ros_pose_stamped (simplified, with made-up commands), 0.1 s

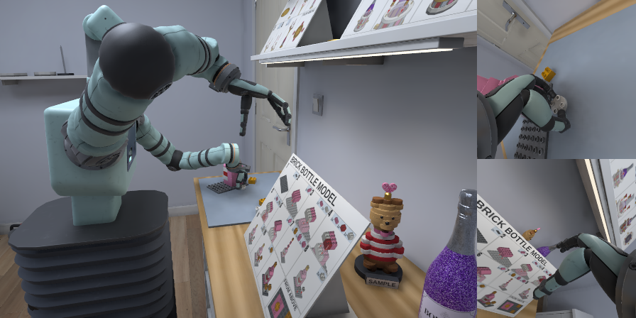R 413 -265 383, 16 -27 -95, 93 -27 23, 81, tips 13 -10 103, 18 89 104, 3 89 105. L 474 258 24, 0 0 -100, -56 -83 0, 16, tips 13 -18 91, 14 -58 92, 5 -37 59. Base. Camera 228 -883 504, 19 94 -29, 98 -20 -2
right_pose: {position: {x: 0.4129, y: -0.2654, z: 0.3831}, orientation: {x: 0.797, y: 0.583, z: -0.016, w: 0.159}}
right_gripper: {position: 0.0806}
right_thumb: {thumb_x: 0.0127, thumb_y: -0.0103, thumb_z: 0.1033}
right_index: {index_x: 0.0178, index_y: 0.0890, index_z: 0.1043}
right_middle: {middle_x: 0.0034, middle_y: 0.0895, middle_z: 0.1053}
left_pose: {position: {x: 0.4743, y: 0.2584, z: 0.0236}, orientation: {x: 0.956, y: -0.292, z: -0.001, w: 0.001}}
left_gripper: {position: 0.0165}
left_thumb: {thumb_x: 0.0135, thumb_y: -0.0183, thumb_z: 0.0909}
left_index: {index_x: 0.0141, index_y: -0.0580, index_z: 0.0915}
left_middle: {middle_x: 0.0051, middle_y: -0.0368, middle_z: 0.0588}
base: {forward: 0.0000, left: 0.0000, turn_left: 0.000}

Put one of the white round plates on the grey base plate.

right_pose: {position: {x: 0.4128, y: -0.2654, z: 0.3831}, orientation: {x: 0.797, y: 0.583, z: -0.016, w: 0.160}}
right_thumb: {thumb_x: 0.0126, thumb_y: -0.0102, thumb_z: 0.1033}
left_pose: {position: {x: 0.4743, y: 0.2583, z: 0.0236}, orientation: {x: 0.956, y: -0.292, z: -0.001, w: 0.001}}
left_gripper: {position: 0.0152}
left_thumb: {thumb_x: 0.0135, thumb_y: -0.0186, thumb_z: 0.0901}
left_index: {index_x: 0.0141, index_y: -0.0561, index_z: 0.0911}
left_middle: {middle_x: 0.0051, middle_y: -0.0368, middle_z: 0.0596}
